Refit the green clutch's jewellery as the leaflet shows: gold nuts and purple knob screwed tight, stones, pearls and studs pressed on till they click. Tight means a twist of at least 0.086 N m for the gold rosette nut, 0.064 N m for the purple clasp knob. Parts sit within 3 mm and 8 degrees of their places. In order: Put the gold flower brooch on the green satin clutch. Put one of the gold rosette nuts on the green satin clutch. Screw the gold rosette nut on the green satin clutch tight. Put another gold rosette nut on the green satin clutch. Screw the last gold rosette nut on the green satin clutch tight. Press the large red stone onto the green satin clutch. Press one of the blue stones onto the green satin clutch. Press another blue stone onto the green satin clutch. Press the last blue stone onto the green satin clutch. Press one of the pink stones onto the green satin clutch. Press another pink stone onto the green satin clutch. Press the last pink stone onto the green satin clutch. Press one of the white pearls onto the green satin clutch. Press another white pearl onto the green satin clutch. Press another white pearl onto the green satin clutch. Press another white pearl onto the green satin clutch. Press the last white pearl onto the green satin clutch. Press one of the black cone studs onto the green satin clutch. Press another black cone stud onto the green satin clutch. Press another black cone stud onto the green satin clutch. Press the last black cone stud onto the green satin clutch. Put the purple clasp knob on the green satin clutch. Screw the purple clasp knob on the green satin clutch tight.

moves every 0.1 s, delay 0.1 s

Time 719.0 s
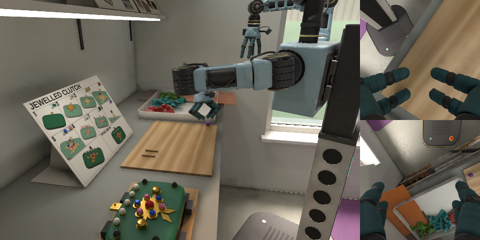C522 R588540578500600499438499422112t519434631i519566631m481566631r481434631e664483566 L528605511513595471407501463027t519522609i519478609m481478609r481522609e505546453

L512516526500508500500
L506514515
hold
L500504502
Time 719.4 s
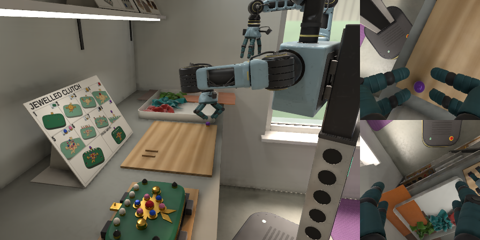C522 R589540578500600499438499422112t519434631i519566631m481566631r481434631e664483566 L533610522509594467403501475027t519522609i519478609m481478609r481522609e510549465

hold
hold
L500500499
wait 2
L500500498
L500500497
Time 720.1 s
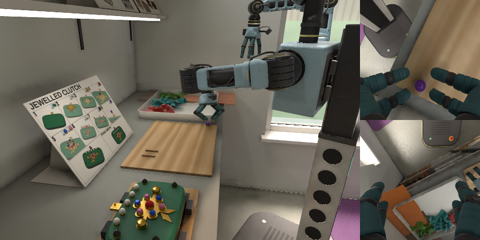C522 R589540578500600499438499422112t519434631i519566631m481566631r481434631e664483566 L533611523509594468403501475027t519522609i519478609m481478609r481522609e510549466

hold
L500500498
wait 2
L500502499
L500504500
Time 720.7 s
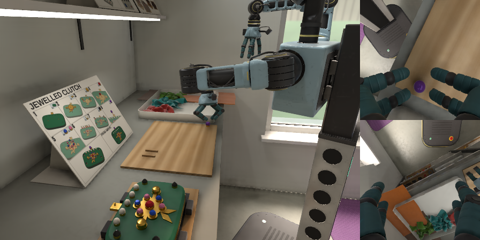C522 R589540578500600499438499422112t519434631i519566631m481566631r481434631e664483566 L533612522509594468403501475027t519522609i519478609m481478609r481522609e510549466

L500508501
L500510501
L500510500
L500509500
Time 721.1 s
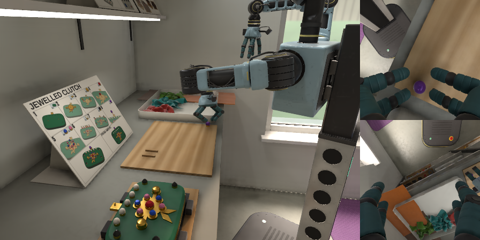C522 R589540578499600499438499422112t519434631i519566631m481566631r481434631e664483566 L533614523509594468403501475027t519522609i519478609m481478609r481522609e511550466

hold
hold
hold
hold
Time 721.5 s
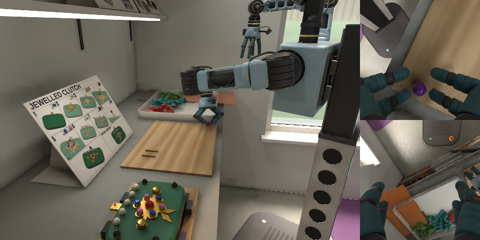C522 R589540578500600499438499422112t519434631i519566631m481566631r481434631e664483566 L533616523509594468403501475027t519522609i519478609m481478609r481522609e511551467

L501500498t500495500i500505500m500505500r500495500
hold
Lt500495500i500505500m500505500r500495500
L501500498t500495500i500505500m500505500r500495500
Lt500495500i500505500m500505500r500495500
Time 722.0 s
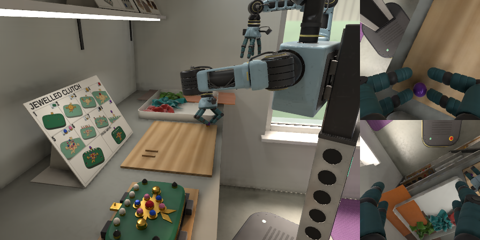C522 R589540578499600499438499422112t519434631i519566631m481566631r481434631e664483566 L533616523509594468403501475018t519517609i519483609m481483609r481517609e511551466

Lt500495500i500505500m500505500r500495500
Lt500495500i500505500m500499500r500500499
Lt500495500i500505500m500499500
Lt500495500i500505500m500499499r500501499
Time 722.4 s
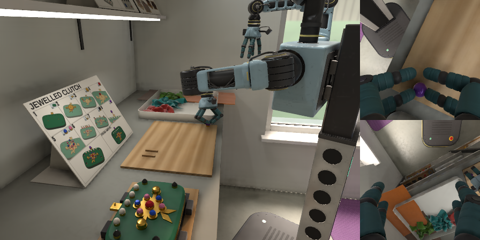C522 R589540578499600499438499422112t519434631i519566631m481566631r481434631e664483566 L533616523509594468403501475006t519511609i519488609m481485610r481515610e511551466

Lt500495500i500505500
L500500499t500500499i500501500m500501500r500499500
Lt500499498i500502497m500504498r500497498
Li500503497m500505498r500495498
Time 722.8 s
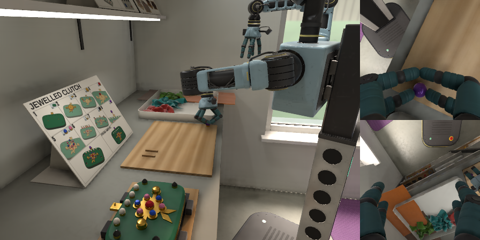C522 R589540578500600499438499422112t519434631i519566631m481566631r481434631e664483566 L533616523509594468403501475000t519507609i519492610m481485609r481515609e511551466

Lt500498498
Lt500498499i500503498m500504498r500496498
hold
L500499499
L500496499
L500493499
L500490499
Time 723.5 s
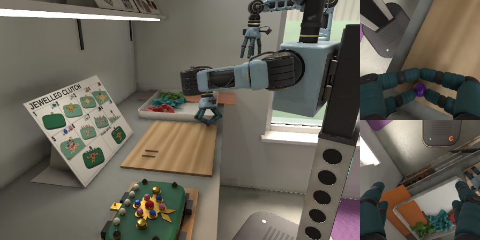C522 R589540578500600499438499422112t519434631i519566631m481566631r481434631e664483566 L533616523509594468403501475000t519506608i519493608m481487608r481514609e511551466

L501490499t500498499m500503499
Li500503498
Lr500499500
Lt500498499r500499500
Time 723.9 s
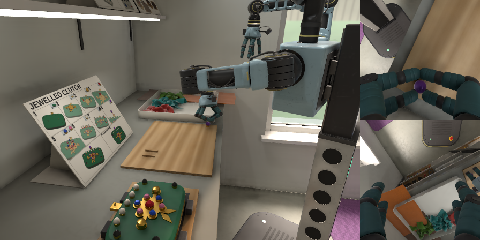C522 R589540578500600499438499422112t519434631i519566631m481566631r481434631e664483566 L533613523509594468403501475000t519506608i519493608m481490607r481511607e511550466

hold
Li500504498r500499500
L500499498500501500500
L500496498503505500500
L500493498507510501500t500497499
L500491499510513501500
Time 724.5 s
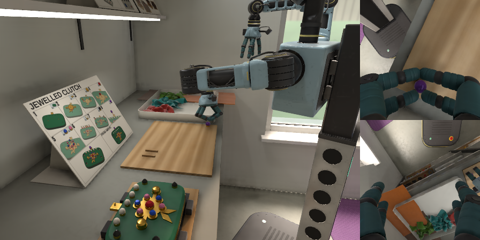C522 R589540578500600499438499422112t519434631i519566631m481566631r481434631e664483566 L533613522509595468403501476000t519506608i519494608m481491607r481510607e510550466

L500490499511515501500
L499490498511515501500m500501500
L498490498511514502500r500499500
L499493498508510501500
